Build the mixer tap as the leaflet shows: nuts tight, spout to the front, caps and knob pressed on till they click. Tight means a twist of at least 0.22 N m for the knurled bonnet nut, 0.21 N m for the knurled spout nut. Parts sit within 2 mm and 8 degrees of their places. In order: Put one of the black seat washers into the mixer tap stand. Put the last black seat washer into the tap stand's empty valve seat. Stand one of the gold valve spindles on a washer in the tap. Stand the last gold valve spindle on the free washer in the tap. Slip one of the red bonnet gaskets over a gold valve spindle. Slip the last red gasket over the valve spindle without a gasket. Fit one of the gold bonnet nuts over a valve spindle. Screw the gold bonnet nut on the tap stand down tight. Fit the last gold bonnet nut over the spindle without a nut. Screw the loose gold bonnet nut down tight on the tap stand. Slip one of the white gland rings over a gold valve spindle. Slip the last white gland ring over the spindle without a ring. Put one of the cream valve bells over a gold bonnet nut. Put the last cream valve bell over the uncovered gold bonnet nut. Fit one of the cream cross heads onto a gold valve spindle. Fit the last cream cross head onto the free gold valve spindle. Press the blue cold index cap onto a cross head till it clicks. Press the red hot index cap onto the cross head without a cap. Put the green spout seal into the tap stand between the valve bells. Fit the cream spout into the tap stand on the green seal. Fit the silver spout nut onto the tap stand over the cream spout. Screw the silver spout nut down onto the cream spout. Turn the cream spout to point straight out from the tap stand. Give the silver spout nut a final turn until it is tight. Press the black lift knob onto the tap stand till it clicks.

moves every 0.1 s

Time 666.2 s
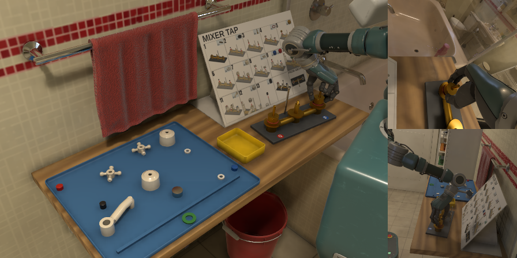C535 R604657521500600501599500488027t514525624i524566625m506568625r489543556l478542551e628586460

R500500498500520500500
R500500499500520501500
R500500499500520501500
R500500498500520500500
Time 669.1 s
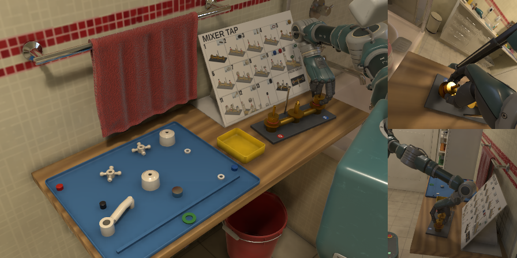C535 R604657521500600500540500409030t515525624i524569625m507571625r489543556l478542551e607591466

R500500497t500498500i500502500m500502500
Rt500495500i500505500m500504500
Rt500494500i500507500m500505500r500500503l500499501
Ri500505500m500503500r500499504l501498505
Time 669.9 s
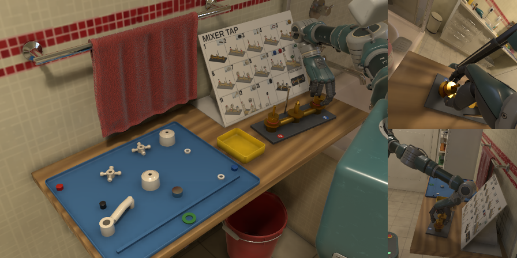C535 R604658521500600500542500409044t515518624i524577626m507576625r490542563l479540557e607590466

R501499497500488500500r500500502l500500502
R501499497500483501500
R500499498500478500500r500499501
R500498498501473500500
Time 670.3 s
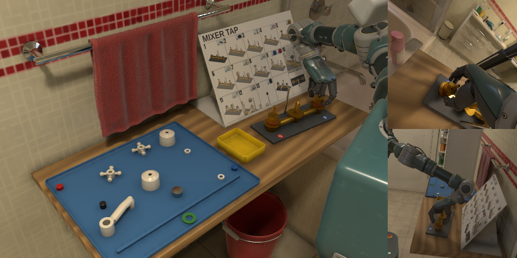C535 R604658521500600500561500421043t515518624i524576626m507576625r490541565l478539559e612588465

R500499498501469500500r500499501
R501499497500465500500e519493494
R500499498500464500500
R499499498500463500500
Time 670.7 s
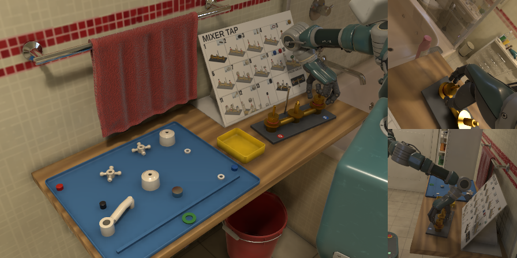C535 R604657521500600500591500458043t515518624i524576626m507576625r490540566l478539559e620586463

R500499498500463500500
R500499498500463500500
R501499498500464500500
R501499499501464500500
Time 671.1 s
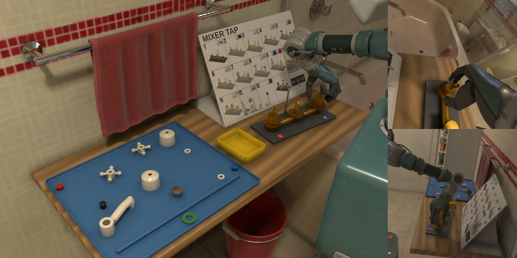C535 R604657521500600500600500508043t515518624i524576626m507576625r490540566l478539559e631587458

R500499499501463500500
R500499499500463500500e529513481
R500500498500463500500e529515479
R500500498500464500500e528516477
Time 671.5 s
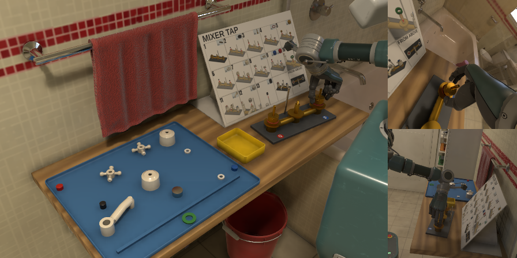C535 R604658521500600500582500557043t515518624i524576626m507576625r490540566l478539559e643592450

R500499498501464500500
R500499498500463501500
R501500498500463500500
R501500499500463500500e521510476
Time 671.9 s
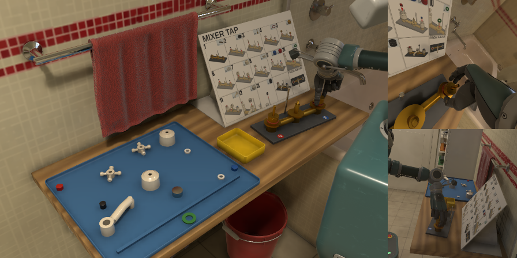C535 R604657521500600500543500590043t515518624i524576626m507576625r490540566l478539559e654596441

R500499499501466500500e517510479
R500499499501470501500e513507483
R500499499500475501500e509503488
R500499499500480501500e506502492
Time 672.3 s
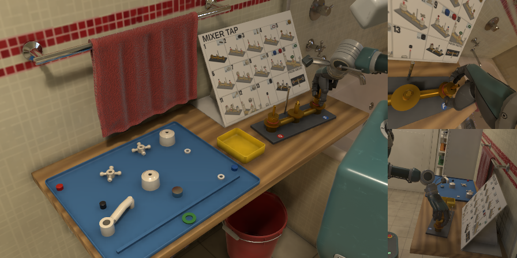C535 R604657521500600500501500600043t515518624i524576626m507576625r490540566l478539559e659599434

R499498500500485500500e503501495
R499499499500489500500
R499499499
R501500498500498500500
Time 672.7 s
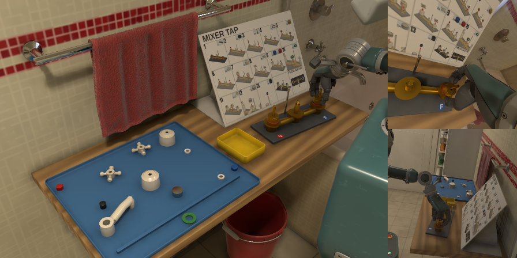C535 R604657521500600500485500599043t515518624i524576626m507576625r490540566l478539559e660599432

R500499499
Rt500501500i500498500m500498500
Rt500504500i500495500m500495500
Ri500495500
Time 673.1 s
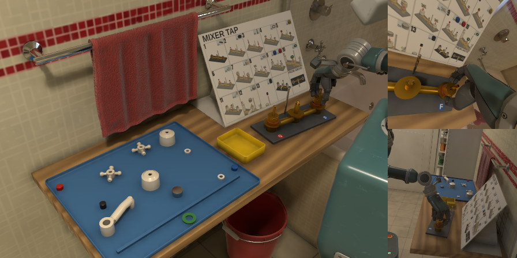C535 R604657521500600500484500599038t515520624i524573626m507573625r490540566l478539559e660600432

Rt500504500i500494500m500495500
Rt500504500i500494500m500495500
Ri500494500m500495500
Rt500504500i500499500m500495500
Rt499500500i499498499m500499500
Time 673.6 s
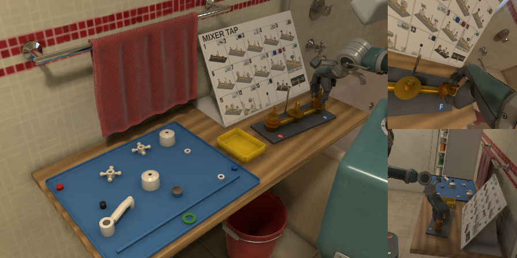C535 R604657521500600500484500599030t515522624i524568626m507568626r490540566l478539559e660600432

Rt500505499i499496499m500498499
Rt501508499i499494499m500497499r500500497l501500498
hold
Rt501508499i499494499m499496499l501500497
Rr500500497
Rl500500498
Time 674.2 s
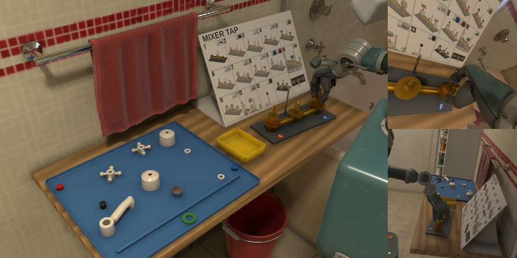C535 R604657521500600500484500599028t515524625i524567626m506567625r490540562l479540556e660600432

Rt501508498r500500497l500500498
hold
Rr500501497l500501498
Rt501509498l500501498
R500499498500503500500m500496498r500501498l500501498
R500499498500506500500i499494498r500501498l500501498
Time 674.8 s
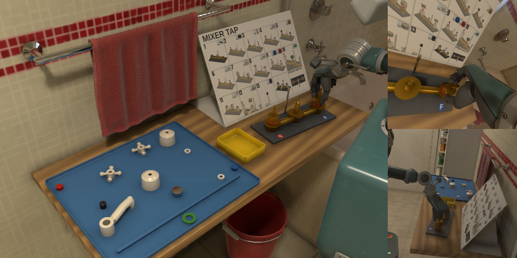C535 R604657521500600500486500599028t515524624i524567626m506567625r490541558l478541553e660600432

R500500499500510500500i499493498
R500500499500514500500t501509498r500501499
R499499499500517500500t501510498r500501499
R499500499500519500500e493500510
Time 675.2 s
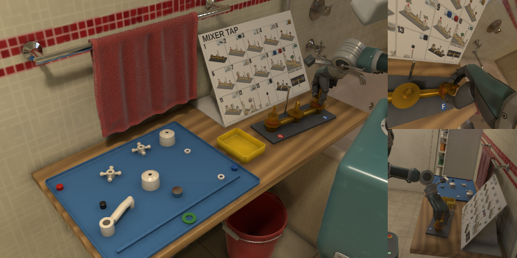C535 R604657521500600500504500600028t515524624i524567626m506567625r490542556l478541551e659599434

R500500498500520500500
R500499498500520499500t502511498m500495499
R500499498500520499500r500501500
R500500499500520500500
